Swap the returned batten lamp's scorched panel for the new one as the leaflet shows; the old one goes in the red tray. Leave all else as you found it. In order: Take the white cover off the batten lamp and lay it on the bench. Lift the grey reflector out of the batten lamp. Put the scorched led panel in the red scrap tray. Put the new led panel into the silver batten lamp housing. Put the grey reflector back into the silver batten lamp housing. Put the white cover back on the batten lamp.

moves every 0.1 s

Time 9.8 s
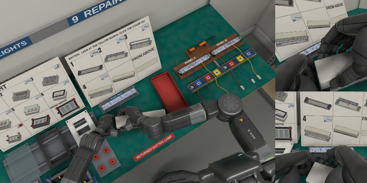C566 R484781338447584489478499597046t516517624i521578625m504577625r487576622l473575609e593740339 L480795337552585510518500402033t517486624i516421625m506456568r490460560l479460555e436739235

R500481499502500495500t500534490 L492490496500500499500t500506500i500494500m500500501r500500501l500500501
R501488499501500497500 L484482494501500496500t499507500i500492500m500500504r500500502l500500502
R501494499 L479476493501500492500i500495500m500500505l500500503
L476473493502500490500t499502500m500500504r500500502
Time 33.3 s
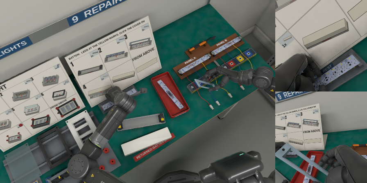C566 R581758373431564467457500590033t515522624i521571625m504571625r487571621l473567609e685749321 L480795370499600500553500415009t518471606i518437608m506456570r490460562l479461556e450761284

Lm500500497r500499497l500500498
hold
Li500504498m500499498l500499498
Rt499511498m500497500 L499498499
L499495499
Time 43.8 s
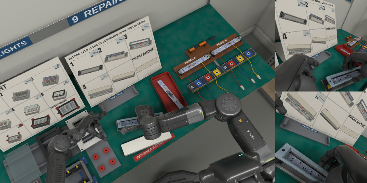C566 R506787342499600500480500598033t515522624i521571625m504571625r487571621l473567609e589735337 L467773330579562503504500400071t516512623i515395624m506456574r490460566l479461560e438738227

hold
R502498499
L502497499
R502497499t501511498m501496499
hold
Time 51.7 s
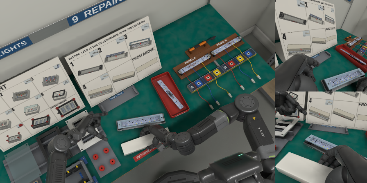C566 R512792318451585478460500592046t516515624i521577625m504576625r487575622l472574609e616753344 L468773330579562503503500400071t516512623i515395624m506456574r490460566l479461560e437738227

R501493499
R501485500
R500477500
R500473502
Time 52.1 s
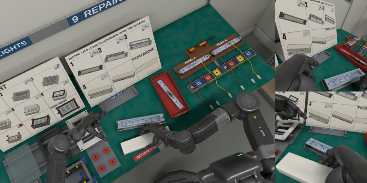C566 R512786319451585478460501592046t516515624i521577626m504576625r487576622l472574609e615751344 L468773330579562503503500400071t516512623i515395624m506456574r490460566l479461560e437738227

R498477509500502500500
R496483519500505500500
R493491530500508500500
R491496538501509500500
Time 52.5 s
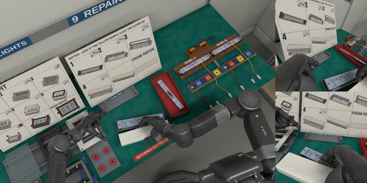C566 R510781327450585482467501594046t516515624i521577626m504576625r487576622l472574609e615746345 L468773330579562503504500400071t516512623i515395624m506456574r490460566l479461560e437738227

R490499541501509500500
R491500538500509500500
R493503529500507500500
R496505518500505501500
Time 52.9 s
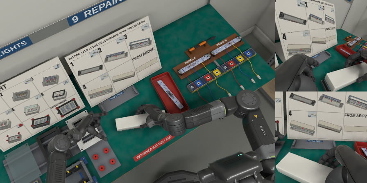C566 R506782341449585487477501597046t516515624i521577626m504576625r487576622l472574609e613746345 L468773330578562503503500400071t516512623i515395624m506456574r490460566l479461560e437738227

R499504508
Rt499531493r501496499
hold
R501498500
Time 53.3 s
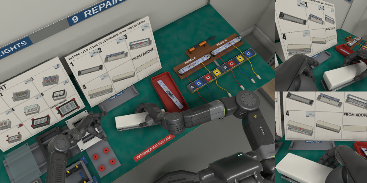C566 R506783343448584488478500598046t515515625i521576626m504576625r488575622l472574609e613747345 L468773330578562503503500400071t516512623i515395624m506456574r490460566l479461560e438738227

hold
R501500499
R501502498t500530493i499484497m501492498r500497499
R502505498501499501500
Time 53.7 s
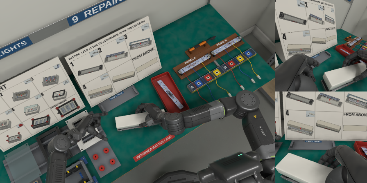C566 R505784343448584488478500598046t515515625i521576626m504576625r488576621l472574609e613747345 L468773330579562503504500400071t516512623i515395624m506456574r490460566l479461560e438738227

R502507498
R502509499501499501500t500532492
R501508499
R501508499i500483497m500491498
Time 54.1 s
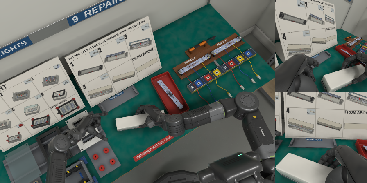C566 R506787342447584488477499597046t515515625i520576626m504576625r488576621l472574609e614749344 L468773330578562503503500400071t516512623i515395624m506456574r490460566l479461560e438738227

R501507499
R501507499
R501505499
R502504499
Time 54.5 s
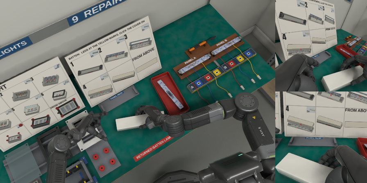C566 R506790342447584488477499597046t515515625i521576626m504576625r488576621l472574609e614751344 L468773330578562503503500400071t516512623i515395624m506456574r490460566l479461560e438738227

R501505499 L501499499
R501505499t500530492r500497500
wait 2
R501503499t499533492i500482496
R501501499
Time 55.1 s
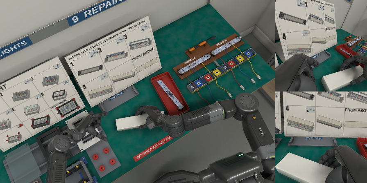C566 R506790342447584489477498597046t515515624i521576626m504576625r487576622l473574609e614751344 L468773330579562503503500400071t516512623i515395624m506456574r490460566l479461560e437738227

R501498499
R501496499
R501495499
R501494499t500532492i499483496
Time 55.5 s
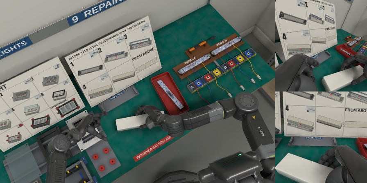C566 R506789342447584488477499597046t514515624i521576626m504576625r487576622l472575609e614751344 L468773330579562503503500400071t516512623i515395624m506456574r490460566l479461560e437738227

R501494499
hold
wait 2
R501499500
R501501500t502533492
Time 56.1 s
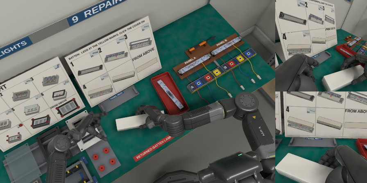C566 R506788342447584488477499597046t514515624i521576625m504576625r487576622l472575609e614750344 L468773330579562503504500400071t516512623i515395624m506456574r490460566l479461560e438738227

R501503499
R501503499t501525495i500487498m500493499
Rt500509499i500496499m500498499r500499500l500499500
Rt500499500i500501500m500501500r500501500l500501500
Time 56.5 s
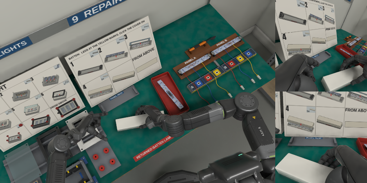C566 R506790342447584488477499597047t515514624i521577625m504577626r487576622l472575609e614751344 L468773330578562503503500400071t516512623i515395624m506456574r490460566l479461560e438738227

Rt499499500i500501500m500501500r500502500l500502500
Rt499498500i500501500m500502500r500502500l500502500
Rt500498500i500502500m500502500r500503500l500503500
Rt500495500i500505500m500505500r500505500l500507500
Rt500492500i500510500m500509500r500509500l500512500
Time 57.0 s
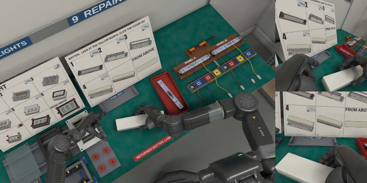C566 R506790342447584488477499597055t514511624i521581626m504580626r487580622l472580609e614751344 L468773330579562503504500400071t516512623i515395624m506456574r490460566l479461560e438738227

Rt501495500i500507500
hold
R502498499t501498500i500502500m500503500r500504500l500503499
R502492499t500493500i500508500m500508500r500508500l500507497
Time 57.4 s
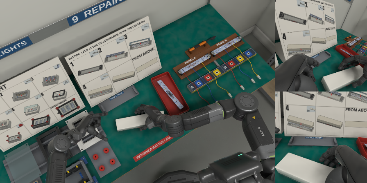C566 R506790342447584488477499597067t515505624i521588626m504588626r487588622l472590609e614751344 L468773330579562503503500400071t516512623i515395624m506456574r490460566l479461560e438738227

R502485500t500488500i500513500m500513500r500512500l500511495
R506479499499499502500t500485499i500515499m500516500r500515500
R512476498498499505500r501509500
R524474496497499509500i500504499r500506499l499507497
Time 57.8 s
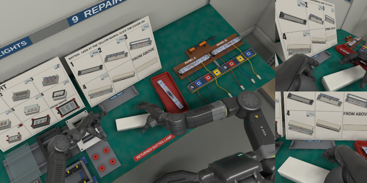C566 R507783342445582487476499597096t515489624i521604625m504605626r487604622l473598605e617748345 L468773330579562503503500400071t516512623i515395624m506456574r490460566l479461560e438738227

R534475495497499513500l499506497
R541476495496499516500
R543477494495499517500t500499500
R539479495495498515500
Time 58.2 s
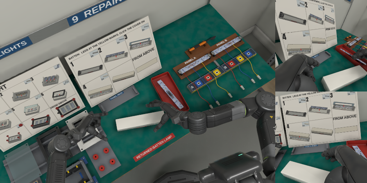C566 R521773340430569482475500597096t515488623i521606624m504607626r487607621l472604602e637751345 L468773330579562503504500400071t516512623i515395624m506456574r490460566l479461560e438738227

R532483495496498512500
R518490497498499507500
hold
R501499499500500501500
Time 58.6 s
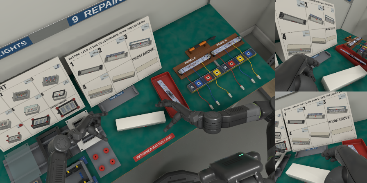C566 R529768339423560479474500597096t515488623i521606624m504607626r487607621l472604602e649754342 L468773330578562503504500400071t516512623i515395624m506456574r490460566l479461560e438738227

hold
hold
hold
hold
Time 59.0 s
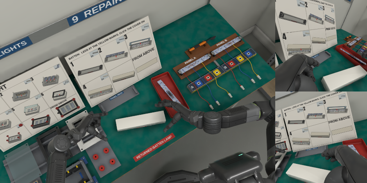C566 R529769339423560479474500597096t515488623i521606624m504607626r487607621l472604602e649754342 L468773330579562503503500400071t516512623i515395624m506456574r490460566l479461560e438738227

hold
hold
hold
hold
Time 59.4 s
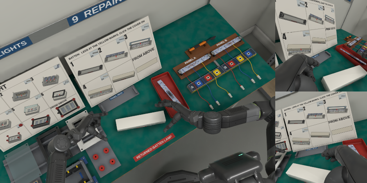C566 R529769339423560479474500597096t515488623i521606624m504607626r487607621l472604602e649754342 L468773330579562503503500400071t516512623i515395624m506456574r490460566l479461560e438738227

done
